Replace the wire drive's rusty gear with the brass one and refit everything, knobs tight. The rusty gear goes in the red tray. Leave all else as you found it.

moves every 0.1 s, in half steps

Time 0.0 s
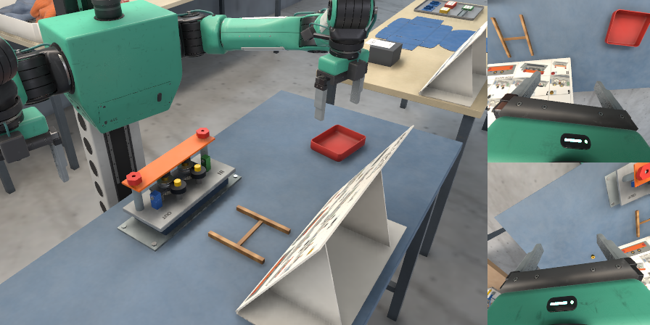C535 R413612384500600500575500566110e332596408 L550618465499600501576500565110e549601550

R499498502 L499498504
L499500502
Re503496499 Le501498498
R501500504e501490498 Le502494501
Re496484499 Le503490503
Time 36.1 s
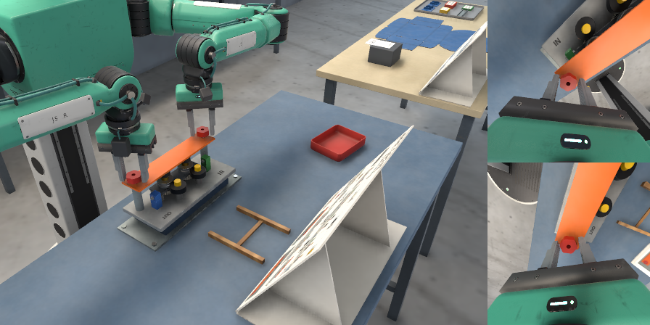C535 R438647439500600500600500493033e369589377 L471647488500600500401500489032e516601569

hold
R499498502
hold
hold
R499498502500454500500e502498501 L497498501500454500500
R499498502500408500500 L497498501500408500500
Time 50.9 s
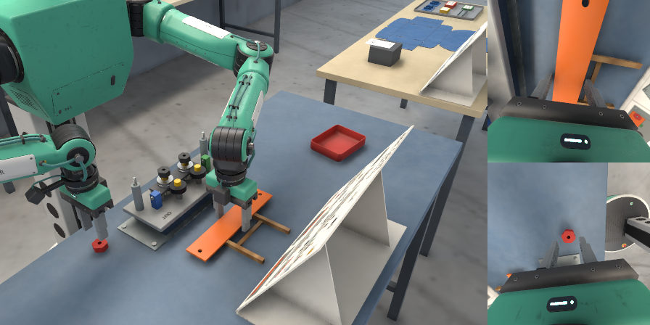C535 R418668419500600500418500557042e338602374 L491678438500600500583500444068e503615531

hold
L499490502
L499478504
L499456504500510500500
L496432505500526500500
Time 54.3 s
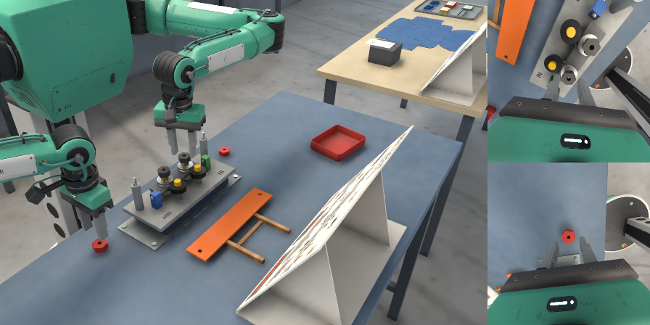C535 R418668419500600500418500557042e338601374 L460651470500600500402500521036e512600547

L499524502
L499514504
hold
hold
L499498502497500501479
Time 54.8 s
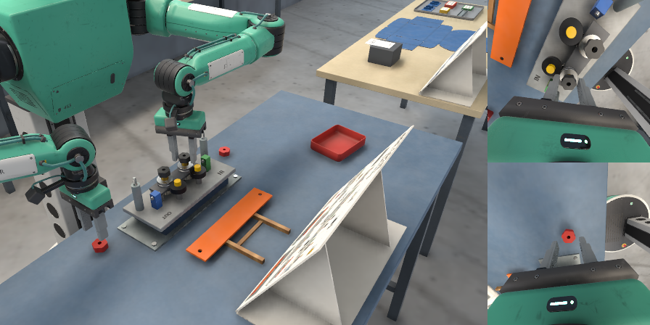C535 R418668419500600500418500557042e338601374 L460655470500600500402500521036e512602547

hold
L499498502500500500500
hold
hold
hold
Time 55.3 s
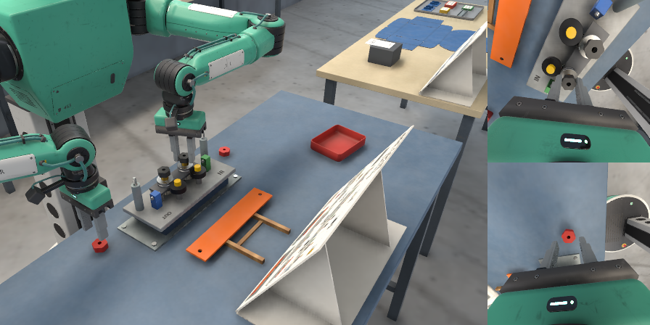C535 R418668419500600500418500557042e338601374 L460655470500600500402500521028e512602548

L499498502500454500500
L499498502500408500500
L499498502500386500500
L499498502497384501500e499508502
L499498502497384501500
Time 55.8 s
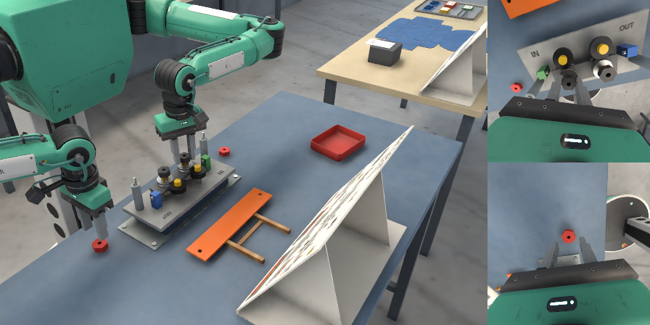C535 R418668419500600500418500557042e338601374 L460655470500600500419500441028e512604548

L499498502498384499500
L499498502498386499500
L499498502497386501500
L499498502497386501500e499508502
L499498502497384501500
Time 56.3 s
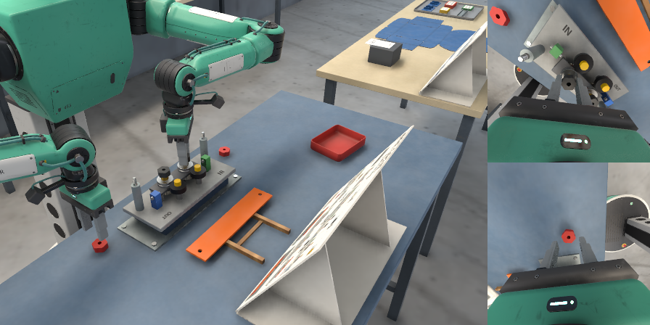C535 R418668419500600500418500557042e338601374 L460655470500600501510501401028e511607547

L499498502497384501500
L499498502498386499500
L499498502498386499500
L499498502498386499500
L499498502498386499500e499510502
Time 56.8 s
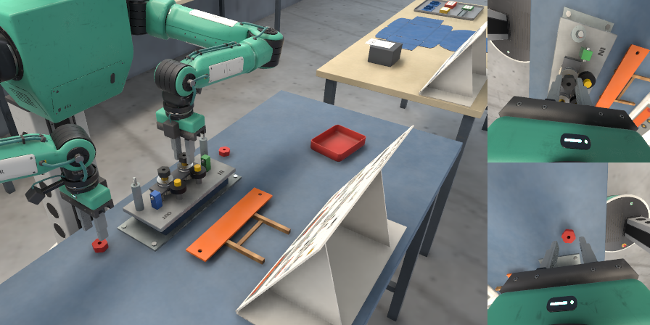C535 R418668419500600500418500557042e338601374 L460655470499600501591501459028e511610547

L499498502498386499500
L499498502498384499500
L499498502498384499500
L499498502498386499500
L499498502498386499500e497512501
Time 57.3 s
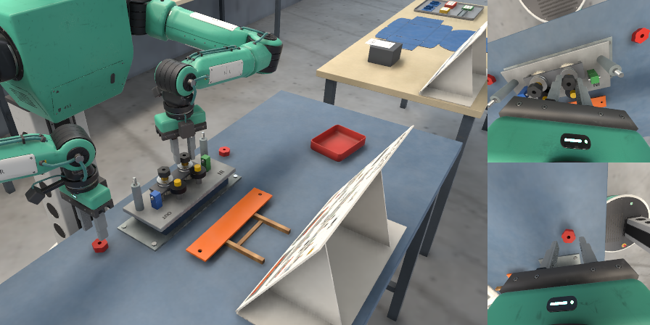C535 R418668419500600500418500557042e338601374 L460655470499600500581500558028e510614547

L499498502498386499500e504482501
L499498502498386499500e506478502
L499498502498386499500
L499498502498384499500
L499498502498384499500
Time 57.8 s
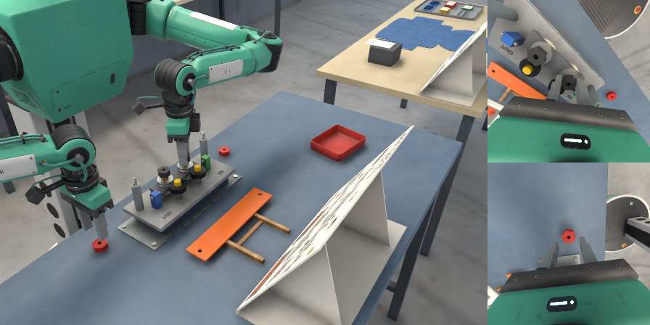C535 R418668419500600500418500557042e338601374 L460655470500600500490500599028e510614547

L499498502498394499515e497514501
L499498502498432499507
hold
L499500504500496500500
hold
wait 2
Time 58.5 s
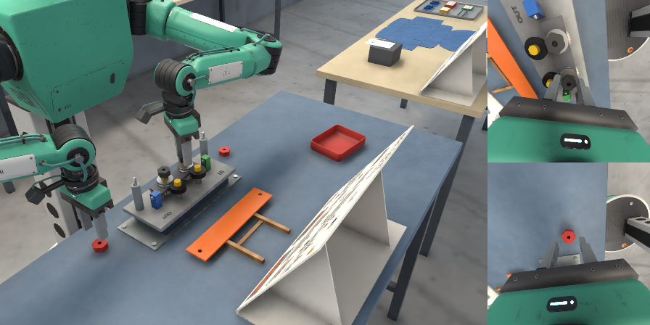C535 R418668419500600500418500557042e338601374 L460655470500600500451500587035e509616547

L499498502500544500500
L499498502500588500500
L501498503500608500500
L501498504501608498500e506480502
L501498504501608498500
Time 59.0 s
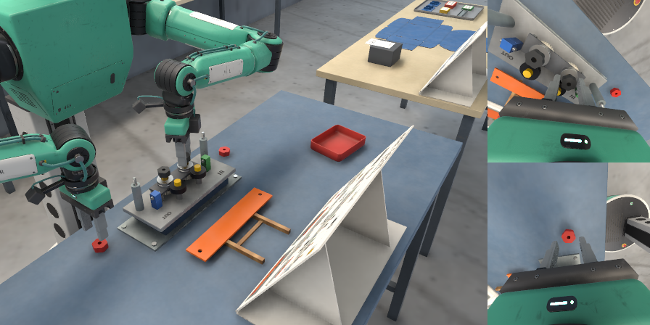C535 R418668419500600500418500557042e338601374 L460655470500600500519500598035e510613548

L499498502500608500500
L499498502500608500500
L499498502500608500500
L499498504500610500500e502484501
L499498504501610498500
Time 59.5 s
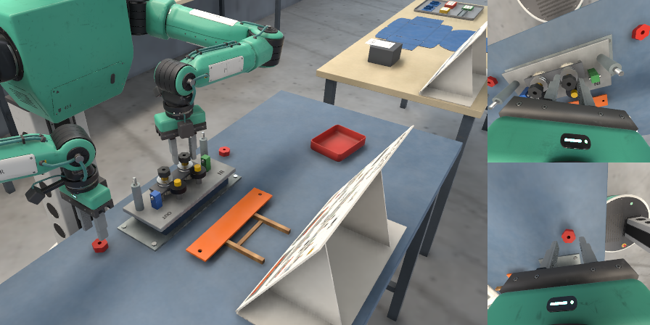C535 R418668419500600500418500557042e338601374 L460655470500600500593501537035e511609548

L501498504501608498500
L499498502500608500500
L499498502500608500500
L499498502501608498500
L499498504501608498500e503482499
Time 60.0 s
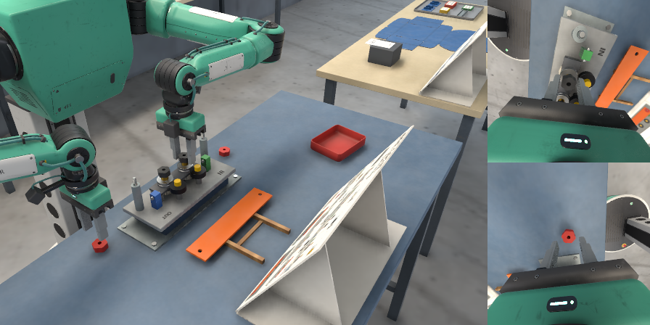C535 R418668419500600500418500557042e338601374 L460655470500600500582500443035e511606548

L499498504500608500500
L501498503500608500500
L501500503501610498500
L499500502501610498500
L499498502500608500500
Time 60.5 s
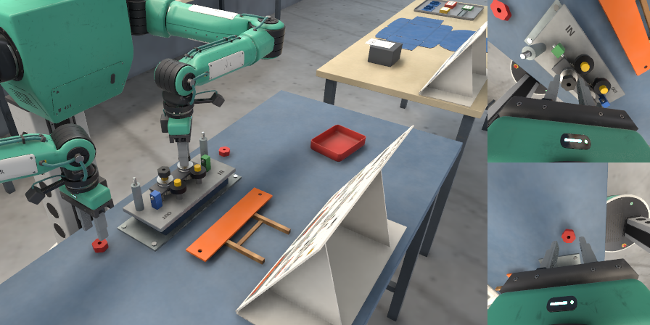C535 R418668419500600500418500557042e338601374 L460655470500600500497500400035e512603548

L499498502500608500500
L499498504501608498500e502486501
L499498504501608498500
L499498502500608500500
L499500502500610500500
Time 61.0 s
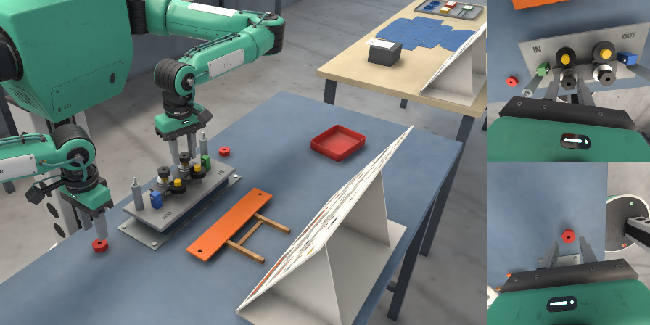C535 R418668419500600500418500557042e338601374 L460655470500600500415500447035e512601548

L501498503500602500500
L499498504500564500500
L499498504500524500500
hold
L499498502500500500481
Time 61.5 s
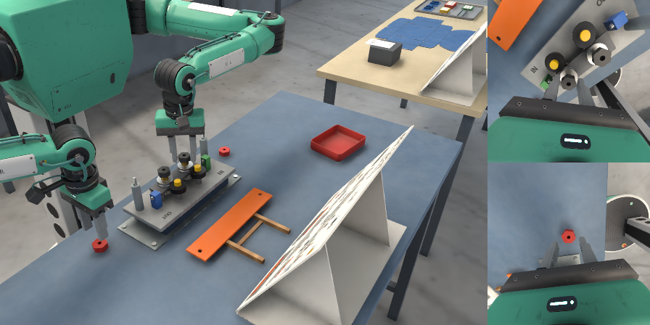C535 R418668419500600500418500557042e338601374 L460655470500600500400500494035e512600548

hold
hold
hold
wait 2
L499498502498454499500
L499498502498410499500e500502500
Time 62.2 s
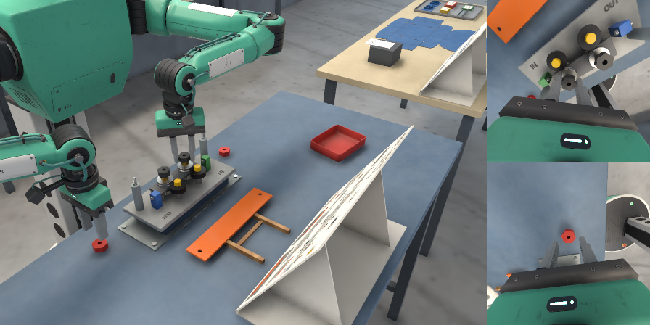C535 R418668419500600500418500557042e338601374 L460655470500600500404500472028e512601548

L499498502500390500500
L499498502500388500500
L499498502498388499500
L499498502498388499500e501504503
L499498502498388499500
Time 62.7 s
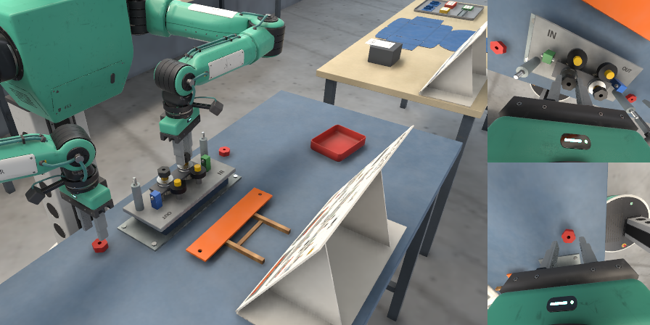C535 R418668419500600500418500557042e338601374 L460655470500600500473500404028e512602547

L499498502498388499500
L499498502497388501500
L499498502497388501500
L499498502498388499500e501506503
L499498502498388499500
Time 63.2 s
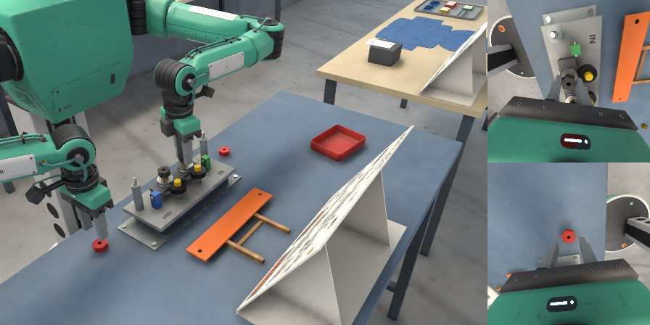C535 R418668419500600500418500557042e338601374 L460655470500600501568501427028e511605547

L499498502498388499500
L499498502498388499500
L499498502496388499500
L499498502496388499500
L499498502498388499500e499508502
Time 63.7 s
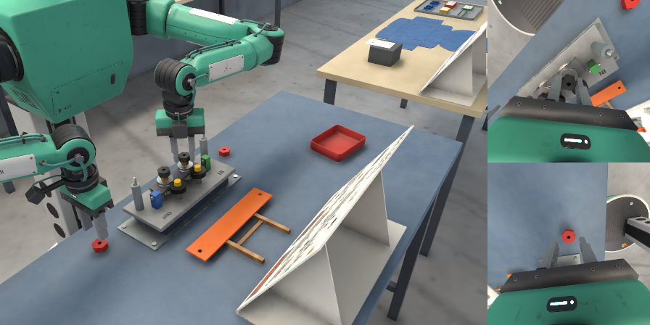C535 R418668419500600500418500557042e338601374 L460655470500600500598500520028e511608548

L499498502498388499500
L499498502498388499500
L499498502498388499500
L499498504498388499500
L499498504498388499500e497514501
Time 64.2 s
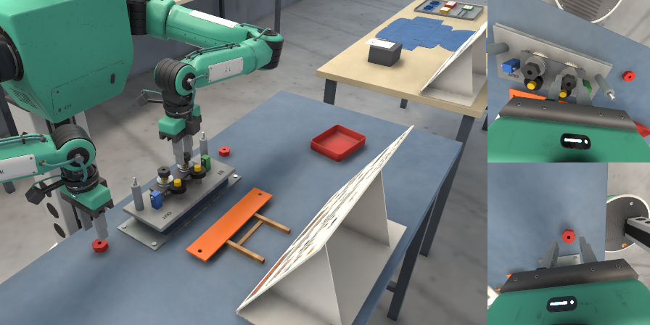C535 R418668419500600500418500557042e338601374 L460655470500600500535500594028e510612547

L499498502498388499500
L499498502497388501500
L499498502497388501500e497514501
L499498502498396499515
L499498502498434499507
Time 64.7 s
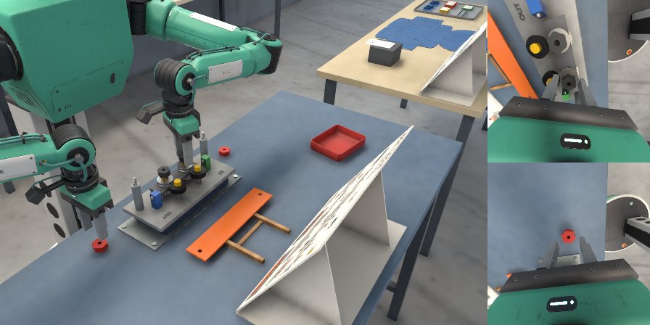C535 R418668419500600500418500557042e338601374 L460654470500600500443500582041e510615547

L499498504497474501500
hold
L499500504500500500500
L499500502
hold
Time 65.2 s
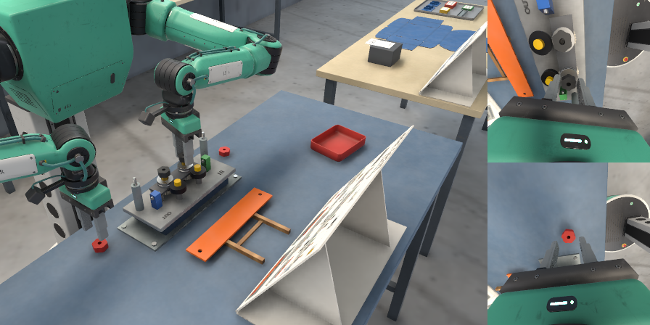C535 R418668419500600500418500557042e338601374 L460655470500600500438500579035e509616547

hold
hold
L499498504500546500500
L499498504500592500500
L499498502500610500500
L499498502500610500500e506478502
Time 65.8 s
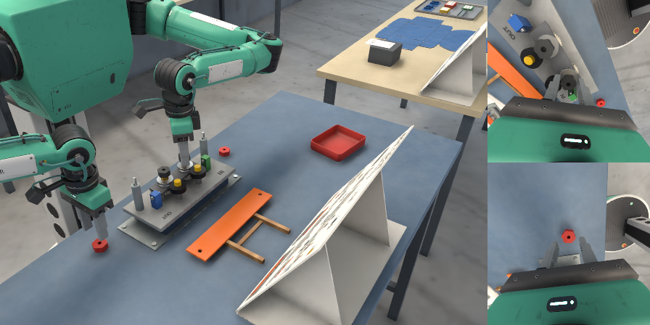C535 R418668419500600500418500557042e338601374 L460654470500600500486500599035e510614548

L501498503501612498500
L501498503501612498500
L499498504500612500500
L499498504500612500500
L499498502500612500500
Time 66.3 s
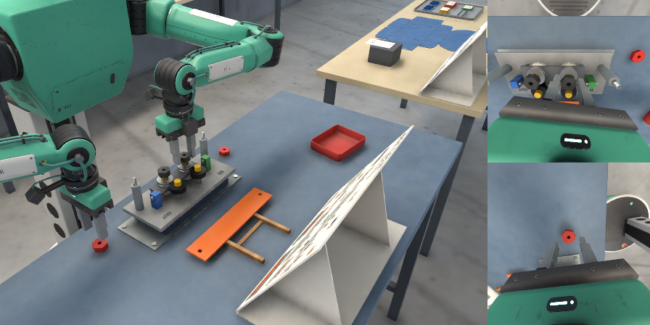C535 R418668419500600500418500557042e338601374 L460654470500600500577500564035e511610548

L499498502501612498500
L499498502501612498500e503482499
L499498504501612498500
L501498503502612501500
L501500504502612501500
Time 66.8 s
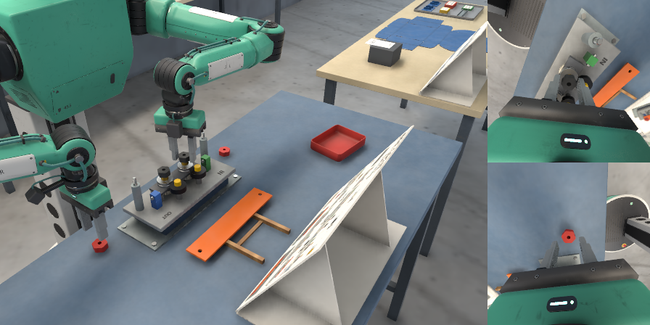C535 R418668419500600500418500557042e338601374 L460654470500600500595500467035e511606548

L499498502500612500500
L499498502501612498500
L499498502501612498500e501488498
L499498502500610500500
L499498504500610500500
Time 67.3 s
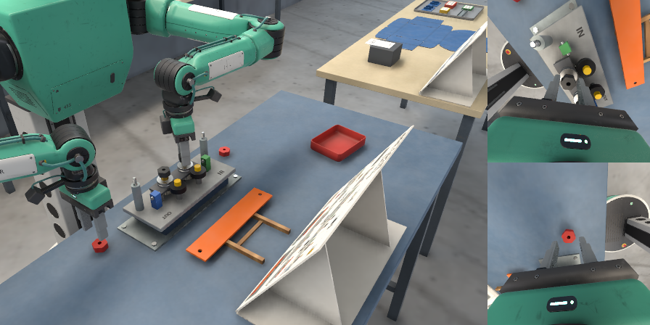C535 R418668419500600500418500557042e338600374 L460654470500600500522500402035e512604548

L501500504500612500500
L499498502500612500500
L499498502500612500500e502488501
L499498504500612500500
L499498504500612500500
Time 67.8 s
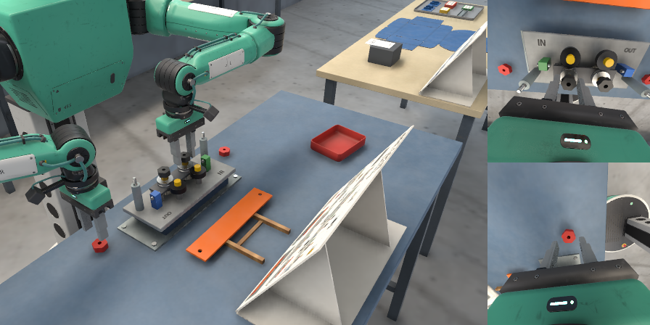C535 R418668419500600500418500557042e338601374 L460654470500600500428500430035e512601548

L499498502500612500500
L499498502498604499500
L499498502498566499500
L501498504500526500500
hold
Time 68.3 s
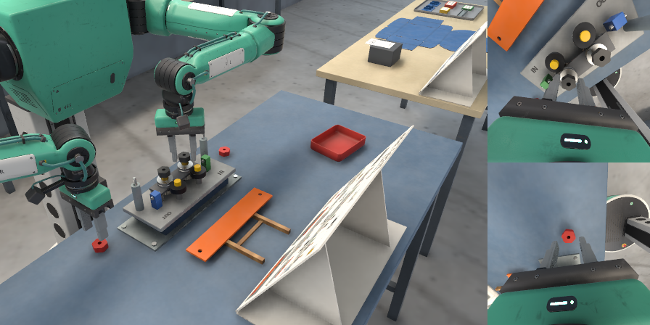C535 R418668419500600500418500557042e338601374 L460654470500600500400500494035e512601548

L499498502500500500481
hold
hold
hold
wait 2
L499500502498454499500e499496497
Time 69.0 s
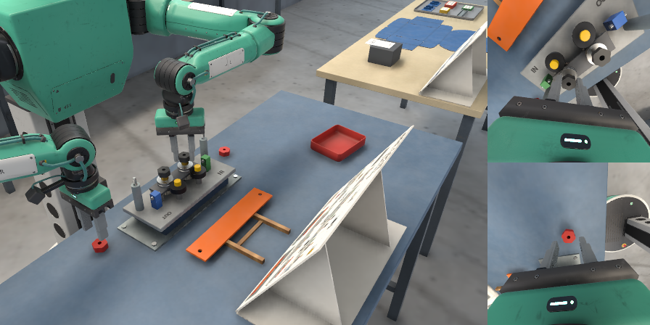C535 R418668419500600500418500557042e338601374 L460654470500600500400500494027e512601548

L499500502498408499500
L499500502500388500500
L499500502498388499500
L499500502498388499500
L499500502498388499500e500504500
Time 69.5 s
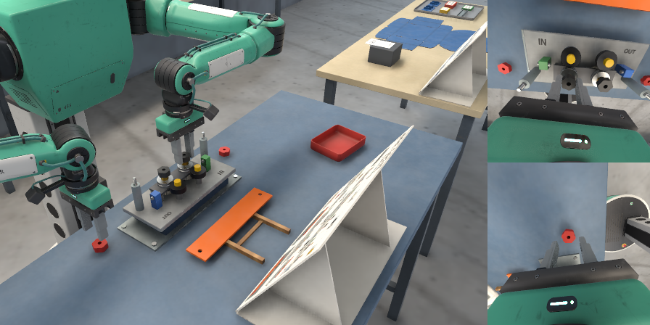C535 R418668419500600500418500557042e338601374 L460654470500600500445500416027e512602548

L499500502497388501500
L499500502497388501500
L499500502498388499500
L499500502497388501500
L499500502497388501500e499508502
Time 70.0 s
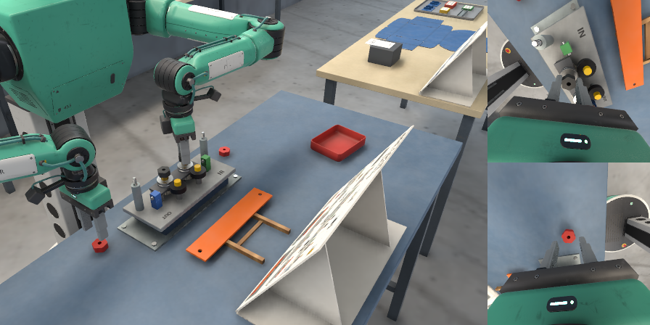C535 R418668419500600500418500557042e338601374 L460654470500600501543501410027e511604547

L499500502498388499500
L499500502498388499500
L499500502498388499500
L499500502498388499500
L499500502498388499500
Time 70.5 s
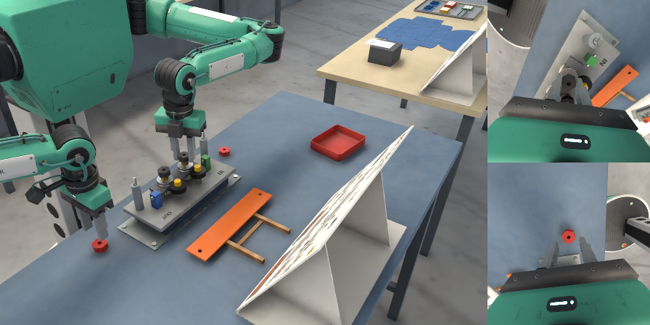C535 R418668419500600500418500557042e338601374 L460654470499600501599501489027e511607547

L499500502498388499500e499508502
L499500502498388499500
L499500502498388499500
L499500502499388497500
L499500502499388497500
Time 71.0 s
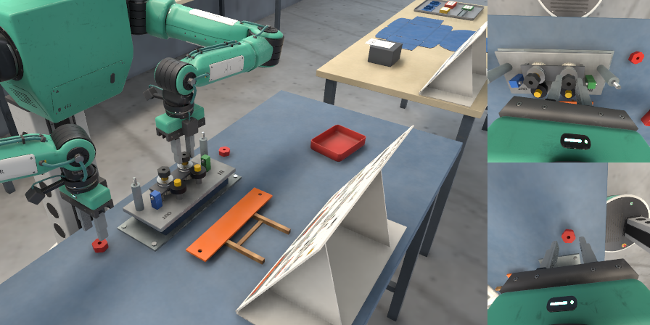C535 R418668419500600500418500557042e338601374 L460654470499600501561500579027e511610547

L499500502498388499500e499510502
L499500502498388499500
L499500502498388499500
L499500502498388499500
L499500502498396499515
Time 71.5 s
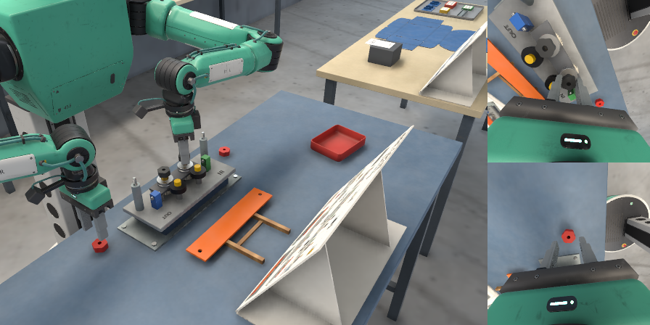C535 R418668419500600500418500557042e338601374 L460654470499600500464500593027e510614547

L499500502498434499508
hold
L499498504500496500500
hold
hold
hold
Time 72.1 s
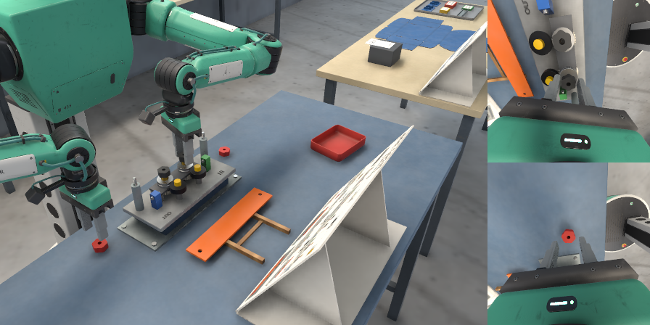C535 R418668419500600500418500557042e338601374 L460654470499600500439500579035e510615547

L499498502499546497500
L499498502501590498500
L499498502500610500500e506476502
L501498503500612500500
L501498504500612500500
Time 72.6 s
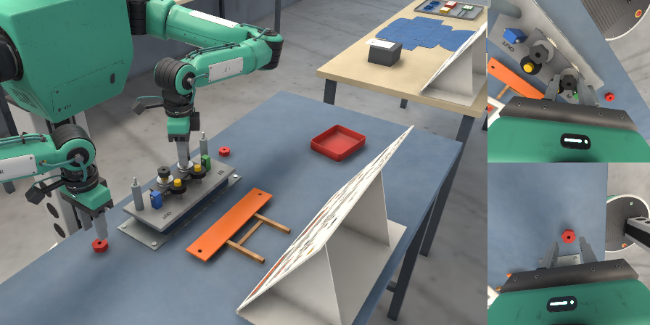C535 R418668419500600500418500557042e338601374 L460654470500600500506500600035e510611548

L499498504500612500500
L499498502501612498500
L499498502501612498500
L499498502500612500500
L501498504502612501500
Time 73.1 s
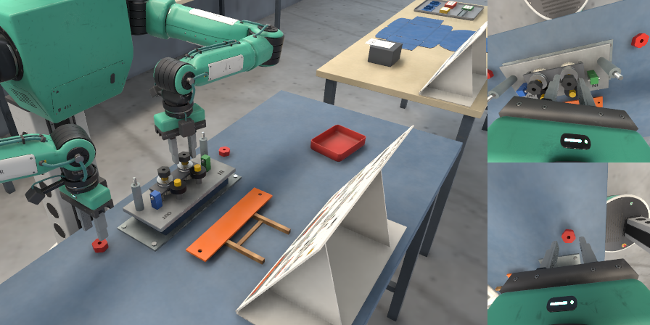C535 R418668419500600500418500557042e338601374 L460654470500600499588500547035e511609548

L501500504501612498500e501486498
L499500502501612498500
L499498502500612500500
L499498504500610500500
L499498504501610498500e502488501
